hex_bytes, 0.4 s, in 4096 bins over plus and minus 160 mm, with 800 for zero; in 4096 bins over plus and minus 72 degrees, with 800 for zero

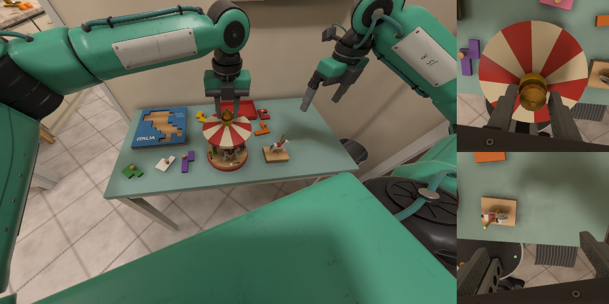R 277 279 391, 0 100 0, 93 0 37, 110. L -4 302 367, -1 100 0, 100 1 3, 38. Camera 518, 0 81 59, 100 0 0

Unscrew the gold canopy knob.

80080080080080080000080A8057FE8017F9800B51
